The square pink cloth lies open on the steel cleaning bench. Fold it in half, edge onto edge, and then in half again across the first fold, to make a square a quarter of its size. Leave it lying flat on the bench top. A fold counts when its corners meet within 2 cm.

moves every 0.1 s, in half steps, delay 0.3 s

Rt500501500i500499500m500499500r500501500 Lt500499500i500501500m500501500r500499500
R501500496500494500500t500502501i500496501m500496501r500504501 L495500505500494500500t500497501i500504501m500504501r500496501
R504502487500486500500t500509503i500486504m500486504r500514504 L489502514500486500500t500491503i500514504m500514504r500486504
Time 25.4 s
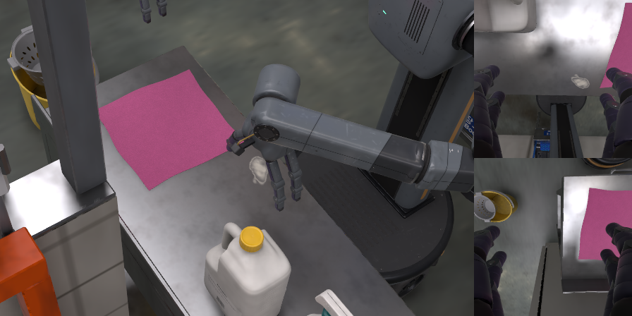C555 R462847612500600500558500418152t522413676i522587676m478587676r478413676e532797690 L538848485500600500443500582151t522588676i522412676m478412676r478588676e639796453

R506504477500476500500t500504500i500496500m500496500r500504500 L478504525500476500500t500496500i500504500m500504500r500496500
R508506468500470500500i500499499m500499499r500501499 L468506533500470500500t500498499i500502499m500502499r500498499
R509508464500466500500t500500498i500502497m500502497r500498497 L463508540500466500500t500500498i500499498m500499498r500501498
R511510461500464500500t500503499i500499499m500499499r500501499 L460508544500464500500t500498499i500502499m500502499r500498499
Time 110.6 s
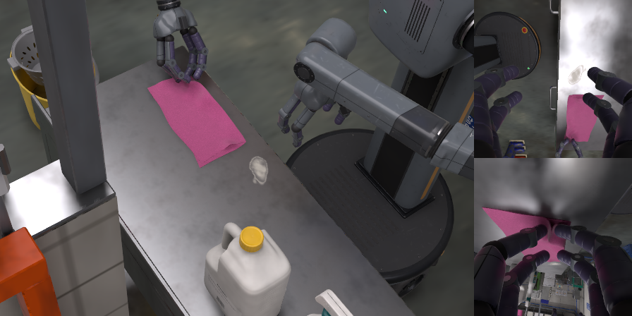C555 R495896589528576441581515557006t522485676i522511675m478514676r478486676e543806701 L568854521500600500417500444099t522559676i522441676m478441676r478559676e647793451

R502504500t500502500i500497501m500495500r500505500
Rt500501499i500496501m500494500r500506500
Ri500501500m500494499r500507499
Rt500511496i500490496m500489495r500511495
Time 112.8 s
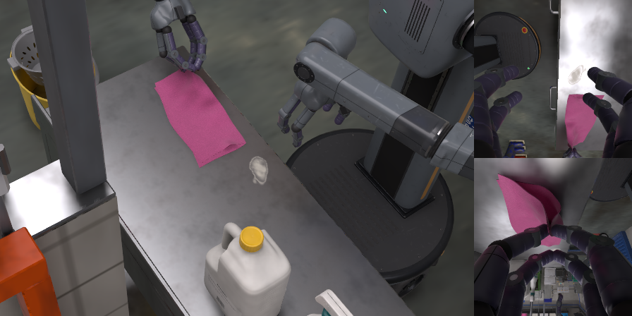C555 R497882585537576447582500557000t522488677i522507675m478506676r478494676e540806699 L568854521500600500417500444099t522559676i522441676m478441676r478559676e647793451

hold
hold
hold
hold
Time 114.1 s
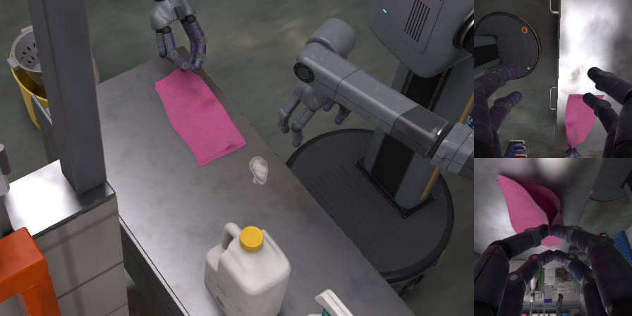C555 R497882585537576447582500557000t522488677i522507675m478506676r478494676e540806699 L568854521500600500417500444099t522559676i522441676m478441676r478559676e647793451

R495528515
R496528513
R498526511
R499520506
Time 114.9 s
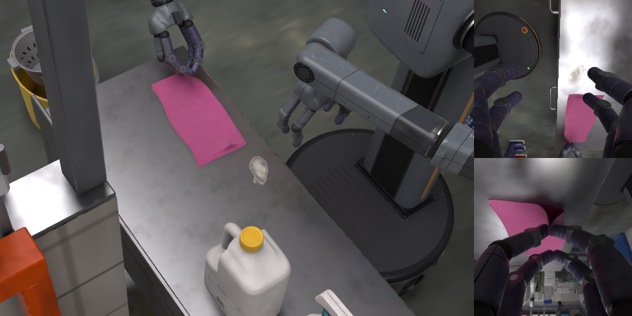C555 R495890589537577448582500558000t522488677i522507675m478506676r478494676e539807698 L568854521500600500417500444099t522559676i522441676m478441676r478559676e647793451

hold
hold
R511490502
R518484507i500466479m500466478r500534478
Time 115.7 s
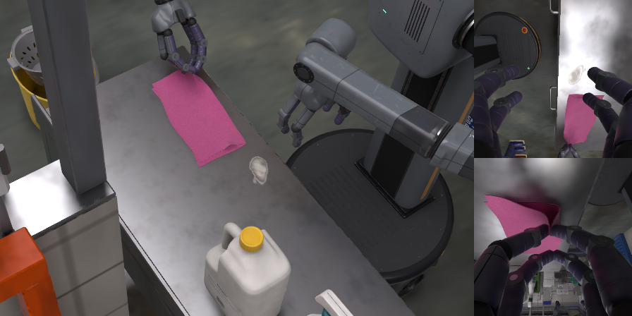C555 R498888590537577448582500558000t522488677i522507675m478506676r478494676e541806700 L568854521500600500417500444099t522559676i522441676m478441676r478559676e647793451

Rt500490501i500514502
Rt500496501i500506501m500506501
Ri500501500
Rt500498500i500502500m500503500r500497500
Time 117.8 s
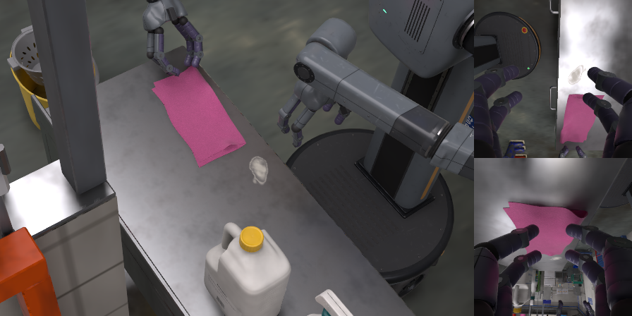C555 R489889590535576446581503558038t522471676i522528676m478528676r478472676e538808697 L568854521500600500417500444099t522559676i522441676m478441676r478559676e647793451

R467518478495500507500
R479514486
R491506494499502504500
hold
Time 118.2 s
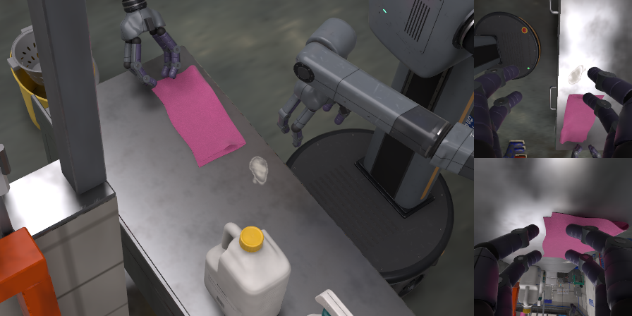C555 R475893582533576444581508558038t522471676i522528676m478528676r478472676e529813687 L568854521500600500417500444099t522559676i522441676m478441676r478559676e647793451

hold
hold
R497504496
R495508493
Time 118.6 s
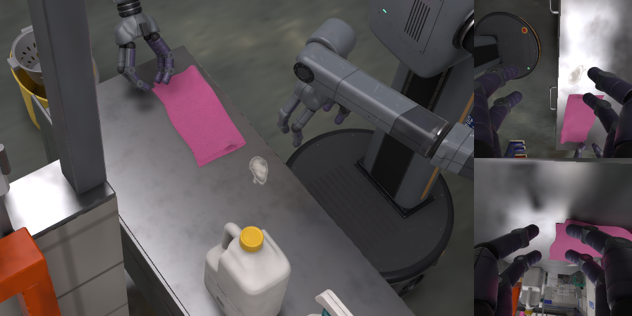C555 R473894581530576443581511557038t522471676i522528676m478528676r478472676e529813686 L568854521500600500417500444099t522559676i522441676m478441676r478559676e647793451

R497508494
R498508498
R497506496
R495506493
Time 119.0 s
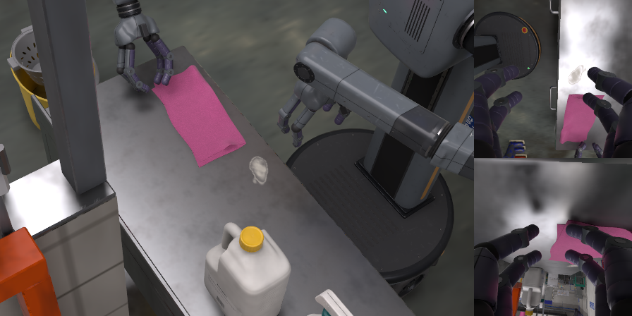C555 R472895580530576443581511557038t522471676i522528676m478528676r478472676e528814685 L568854521500600500417500444099t522559676i522441676m478441676r478559676e647793451

R492506489i500501501
R492504489
R492504489i500502501
R493506487
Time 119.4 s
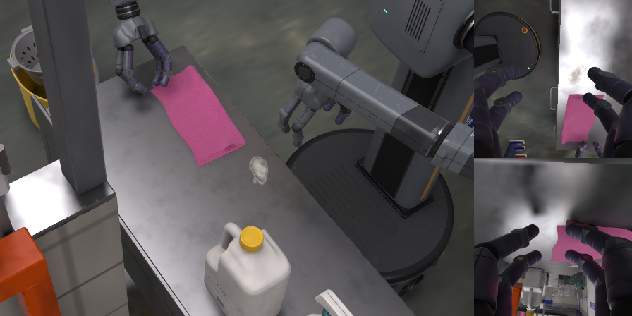C555 R471896579530576443581510557037t522471676i522528675m478528676r478472676e527814683 L568854522500600500417500444099t522559676i522441676m478441676r478559676e647793451

R495506487
R498506488
R500506492i500502501
R503506493
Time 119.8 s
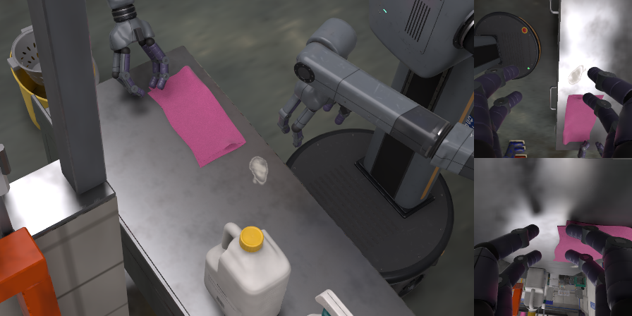C555 R469896576530576443581510557038t522471676i522528676m478528676r478472676e525815681 L568854522500600500417500444099t522559676i522441676m478441676r478559676e647793451

R503506495
R504506497
hold
hold
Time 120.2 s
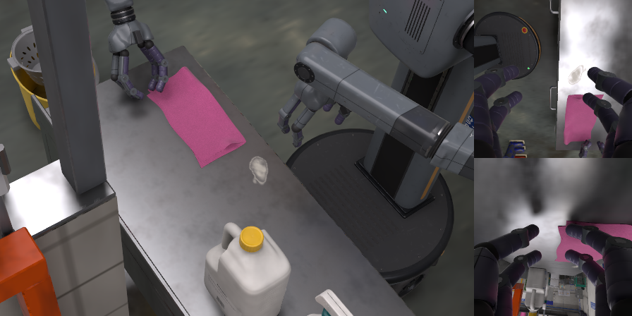C555 R469896575530576443581510557038t522471676i522528676m478528676r478472676e525815680 L568854521500600500417500444099t522559676i522441676m478441676r478559676e647793451

R502496500i500503501
R502490502500498498500t500501500i500501501m500499500r500501500
R511488506501488496500t500505498i500494498m500494498r500506498
R521492512503478495500t500503500i500496500m500498500r500503500
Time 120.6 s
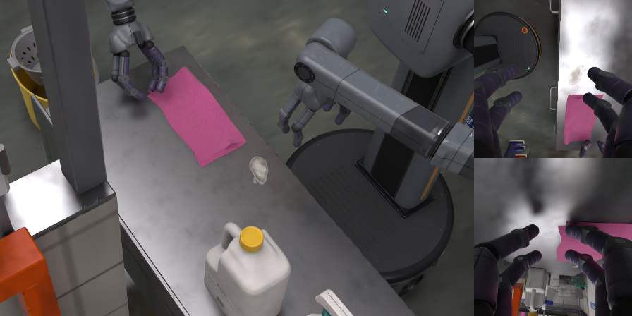C555 R469895574530576443581510557039t522471676i522529676m478528676r478472676e525815680 L568854521500600500417500444099t522559676i522441676m478441676r478559676e647793451

R525498513505474495500t500503499i500495499m500496499r500504499
R525504513507472493500t500501501i500499501m500500501r500500501
R521508512507472493500t500502499i500496499m500496499r500504499
R516510509507474495500t500499500i500501500m500501500r500499500
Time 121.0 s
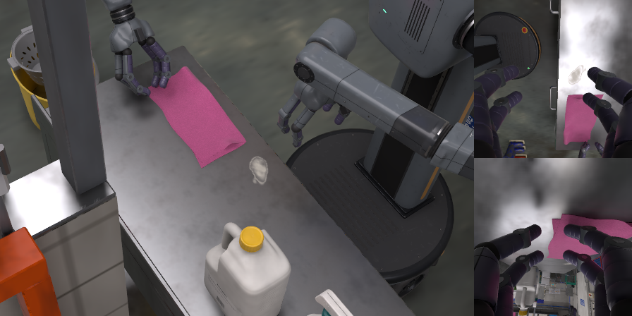C555 R473894577540576449573507568031t522475676i522525676m478525675r478475675e524815678 L568854521500600500417500444099t522559676i522441676m478441676r478559676e647793451

R509512504506484497500t500499500i500501500m500501500r500499500
R504512499502494498500t500499501r500498501
R502510500
R500510500
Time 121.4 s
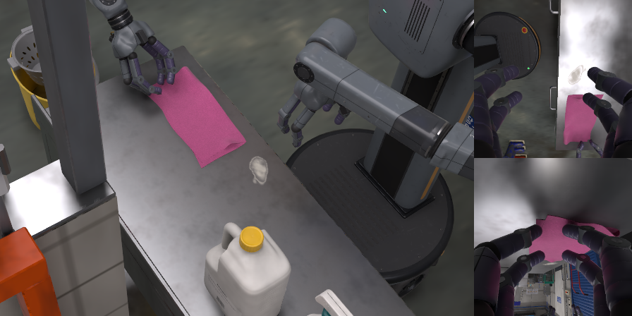C555 R477896579551576461560501580030t522475675i522524675m478524675r478476675e521817673 L568854521500600500417500444099t522559676i522441676m478441676r478559676e647793451

R500510500i500501501
hold
hold
R500510500t500502499i500499500m500499500r500503499
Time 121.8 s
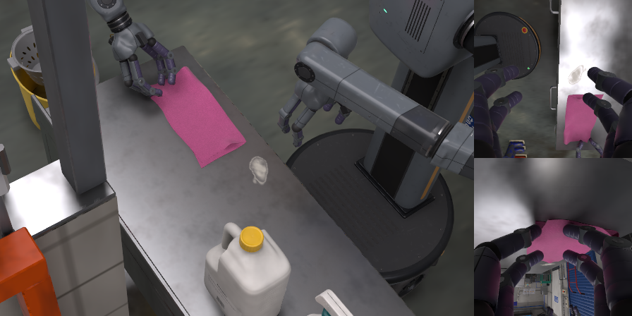C555 R477896579552576461560500580030t522475676i522524675m478525675r478475676e520817672 L568854521500600500417500444099t522559676i522441676m478441676r478559676e647793451

R500510498t500506498i500493498m500492498r500509497
R497508496t500514495i500482494m500481494r500520493
R497508494t500520492i500472488m500471487r500529487
R497506494t500521491i500471487m500472486r500528486
R497502496t500514495i500481492m500481492r500519492
Rt500511496i500485494m500485494r500515494
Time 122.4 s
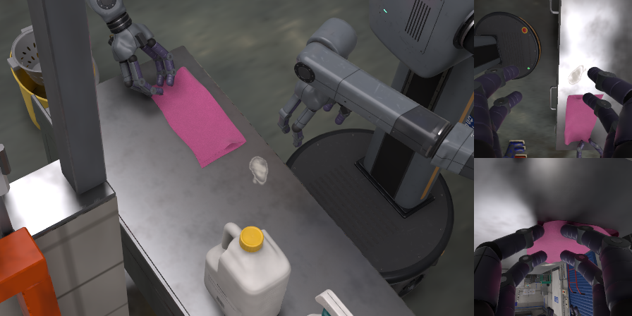C555 R477897578552576461560500580009t522485672i522513671m478512672r478489671e520818671 L568854521500600500417500444099t522559676i522441676m478441676r478559676e647793451

R500502498t500509498i500487496m500488496r500512496
Rt500506498i500491497m500491497r500508497
Rt500503499i500495499m500495499r500504499
Rt500501500i500498500m500498500r500501500
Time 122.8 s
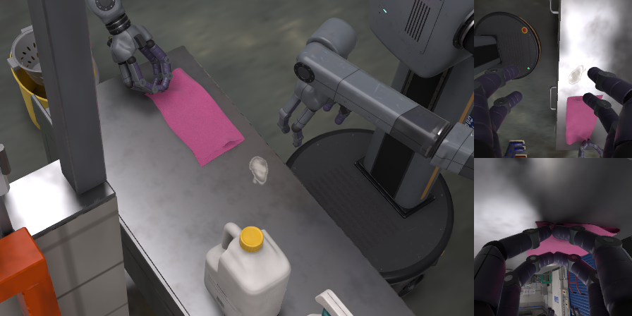C555 R476897578552576461560500580000t522490672i522508671m478508671r478494671e520818670 L568854522500600500417500444099t522559676i522441676m478441676r478559676e647793451

Rt500500501i500501501m500501501r500499501
Rt500499502i500502503m500503502r500497502
Rt500498502i500503503m500504502r500497502
Ri500503503r500497502
hold
Ri500504502r500498501
R500502498m500501501
R499496496t500498501i500505502m500502501
R497490494t500498501i500505502r500498501
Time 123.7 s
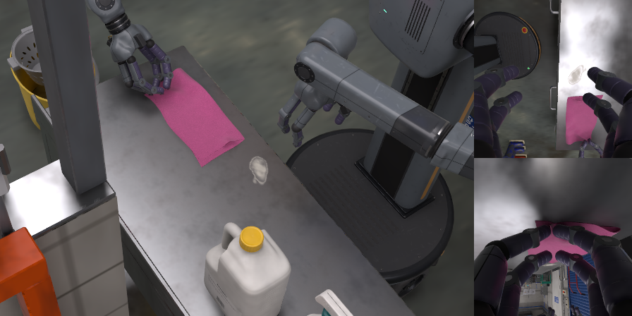C555 R476897578552576461560500580002t522488674i522509673m478512674r478489675e520818670 L568854522500600500417500444099t522559676i522441676m478441676r478559676e647793451

R497486493r500498501
R494484491t500490501i500510501m500509501r500490501
R495486493t500492501i500507501m500507501r500492501
R490484502t500492500i500508500m500508500r500491500
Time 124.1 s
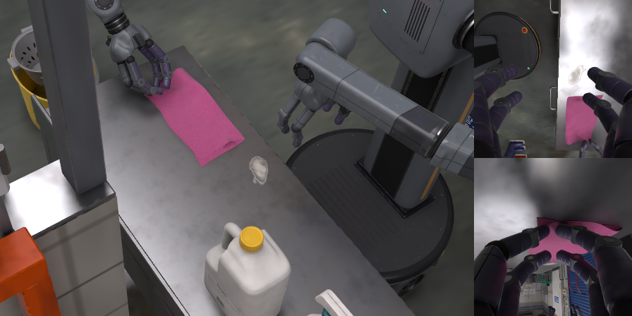C555 R476895577552576461560500580009t522486675i522514675m478514675r478487676e519817670 L568854521500600500417500444099t522559676i522441676m478441676r478559676e647793451

R485480515t500495500i500505500m500505500
R478476525t500493500i500508500m500508500r500492500
R477478531t500491500i500510500m500510500r500490500
R484486523
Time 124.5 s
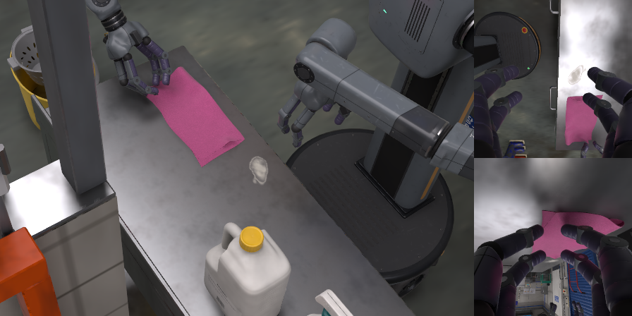C555 R473891577552576461560500580028t522476676i522523676m478523676r478477676e519817669 L568854521500600500417500444099t522559676i522441676m478441676r478559676e647793451

R492494510
hold
hold
Rt500501500i500499500m500499500r500501500 L496500501
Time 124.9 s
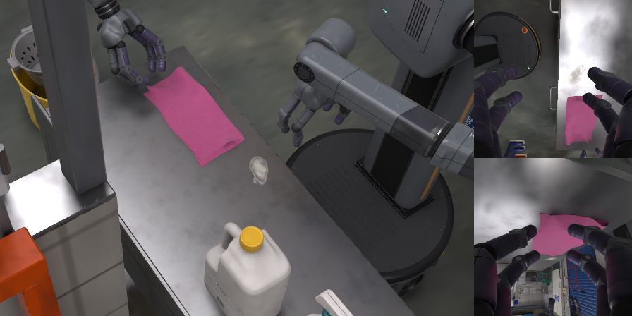C555 R470888582552576461560500580046t522468676i522532676m478532676r478468676e519816670 L568854522500600500417500444099t522559676i522441676m478441676r478559676e647793451

R502502498498504502500 L474506505500498500500
R499504496498508502500 L451512510500496500500
R497506494498512502500e505492513 L425520512500496500500
R497506493496512503500t500501500m500499500r500501500 L409526516500494500500t500501500i500499500m500499500r500502500
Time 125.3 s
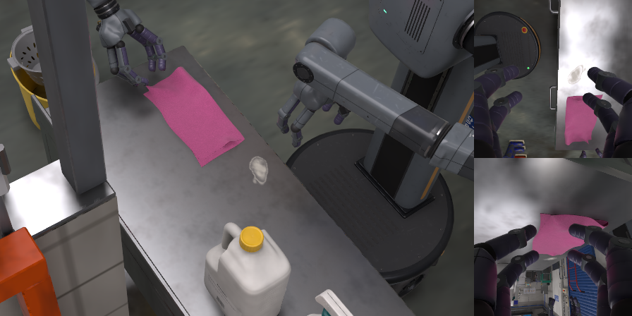C555 R470888582551576460561501579045t522468676i522532676m478532676r478468676e519816670 L565854522500600500417500444099t522559676i522441676m478441676r478559676e645793452

R496506491496512503500i500499500 L407536516500494500500
R498508492496514503500i500500501 L411546515498494502500t500502500i500498500m500498500
R498506492496514503500t500501500i500499500m500499500r500501500 L419558514498496502500t500501500
R498506492496512503500 L429568514500496502500t500501500i500498500m500498500r500501500
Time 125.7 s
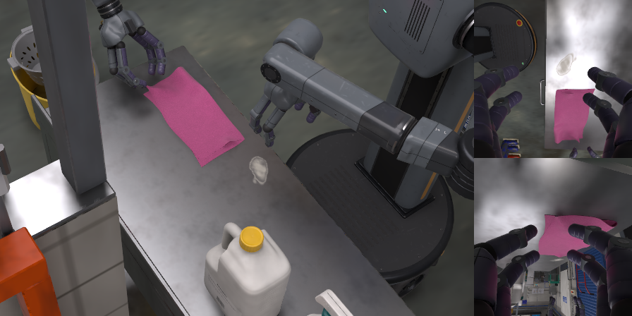C555 R469889580546577455568503574044t522469676i522532676m478531676r478469676e521815673 L547860525501600500420501440100t522560676i522440676m478440676r478560676e628794457

R500506490496512503500t500504499i500494499m500495499r500506499 L437576510500494502500t500501500
R498506492499512504500t500501500i500499500m500499500r500501500 L446580506499494504500r500502500
R499504494499512504500t500504499i500495499m500495499r500505499 L458574506499494504500t500501500i500499500m500499500
R501504494496512503500t501500500i500499500m500499500r500501500 L469560506t500501500i500498500r500502500
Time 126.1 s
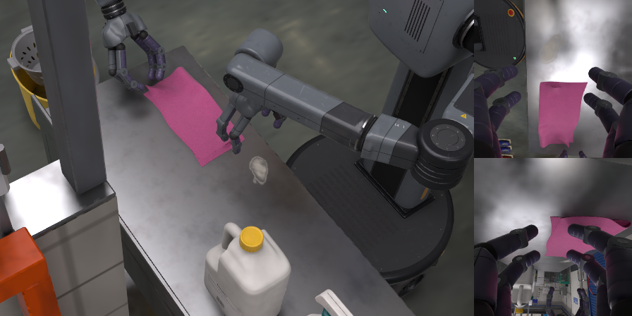C555 R468891578539576449574507566040t522471676i522530676m478530676r478471676e523815677 L531875528502600500422502437103t522561676i522439676m478438676r478561676e614800465

R501504496496512503500t500499500i500500501m500501500r500499500 L478544504500496502500t500501500m500499500
R500502498496510503500i500502501m500502501 L486530503500496502500m500499500
L494516501
hold
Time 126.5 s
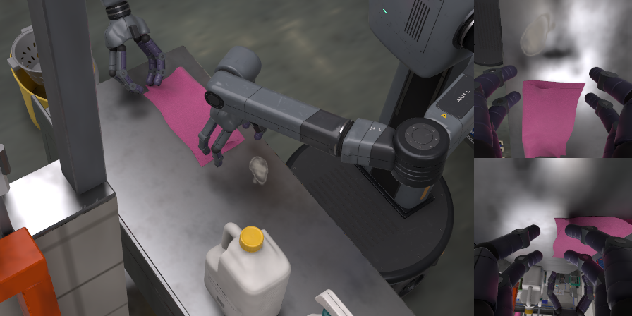C555 R468892576532576444580510559036t522472675i522528676m478527675r478473675e525814680 L523888529501600500424501435106t522562676i522437676m478438676r478563676e608807470

hold
hold
R502504502 L500512500i500501500r500499500
R502508502502500500500 L500526502500498500500
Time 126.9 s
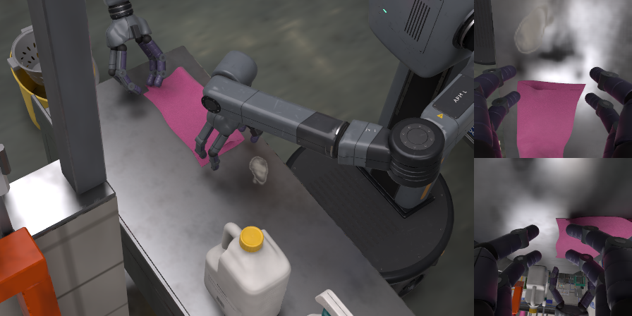C555 R468892576531576443581511558039t522471676i522529676m478529676r478472675e525814681 L522890530501600500425500434106t522563676i522437676m478437676r478563676e608808470

R500510502 L502532502
R500508500 L502530500500500502500
R500508500 L502524500500500502500
R502506500 L502516502
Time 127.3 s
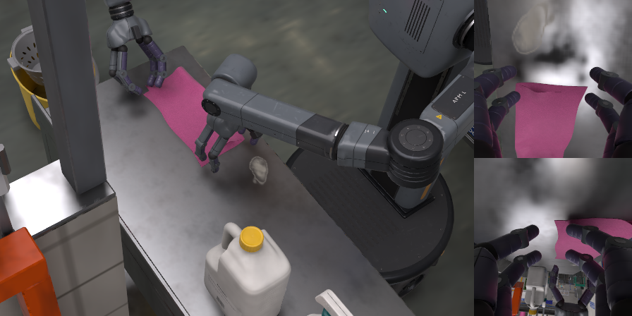C555 R468894576531576443581510558039t522471676i522529676m478529676r478472675e525814681 L522895530501600500426500433106t522563676i522437676m478437676r478562676e608809471

L502508502
hold
R500500500
hold
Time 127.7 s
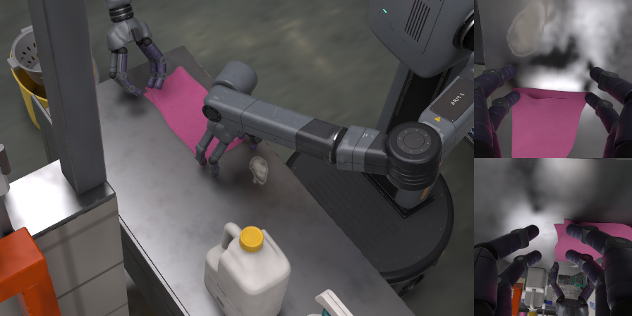C555 R468895576531576443581510558039t522471676i522529676m478529676r478472675e525815681 L523899530500600500426500433106t522563676i522438676m478437676r478562676e608811471

hold
L500502500
L500506500
L500508500
L500508500
L502510500
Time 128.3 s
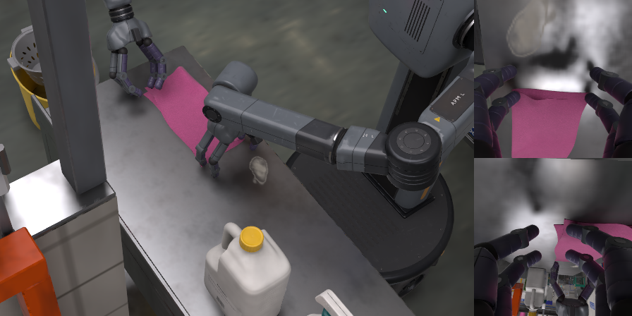C555 R468895576531576443581510558039t522471676i522529676m478529676r478472675e525815681 L523899530500600500426500433106t522563676i522438676m478437676r478562676e608811471

L502508500
Lm500501501r500500501
hold
hold
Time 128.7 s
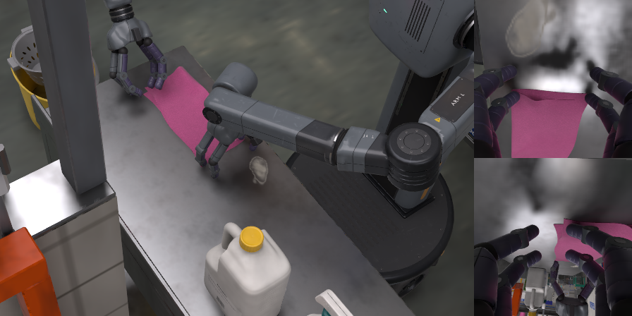C555 R468895576531576443581510558039t522471676i522529676m478529676r478472675e525815680 L522899530500600501426500433106t522563676i522438676m478437676r478562676e608812471

R498502498500502500500
R498504498498502500500
R498506500
R498506500
R495506497
R493504493
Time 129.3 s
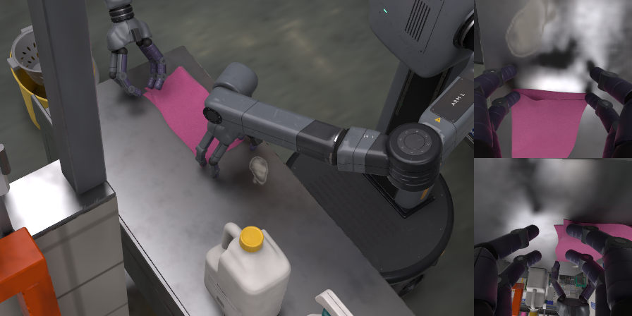C555 R468895576530576442582511557039t522471676i522529676m478529676r478472675e525815681 L523899530500600501425500433106t522563676i522438676m478437676r478563676e608812470

R492504489
R491504487
R491504487
R491504487 Lr500500499
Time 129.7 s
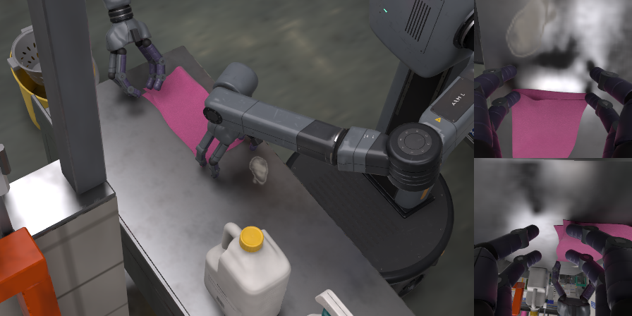C555 R467895575530576442582511557038t522471676i522528676m478529676r478472675e524816679 L523899530500600501426500433106t522563676i522438676m478438676r478563676e608812470

R491504487
R493504487
hold
L500508500
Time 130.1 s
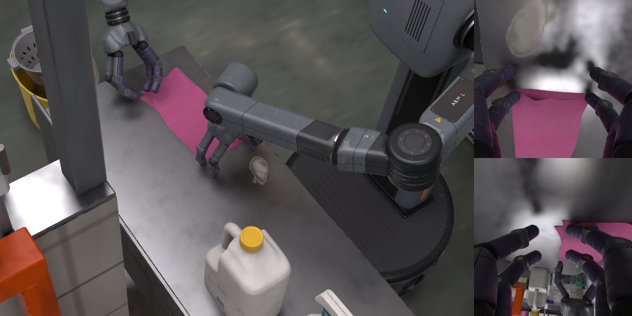C555 R465895573530576443582510557038t522471676i522528676m478529676r478472675e523816677 L523899530500600501426500433106t522563676i522438676m478438676r478563676e608812470

Lr500499501
hold
R497504496 L499508496
R489504484i500501500 L491508485
R478504472 L480506471
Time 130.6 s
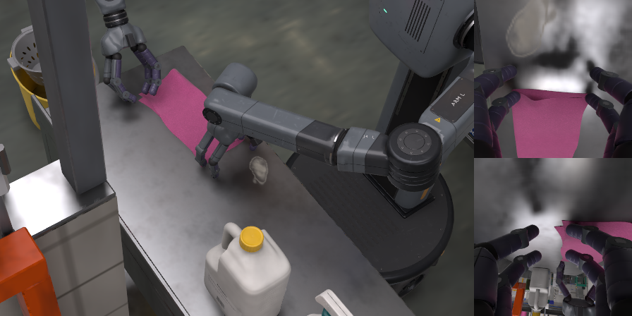C555 R465895572530576443582510557038t522471676i522528676m478529676r478472675e522817676 L523899530500600501426501433106t522563676i522438676m478438676r478563676e608812471

R473502465 L474506462m500502500
R470500463 L472506461
R470498463 L472506461m500503500
R470498463 L474504460r500501501
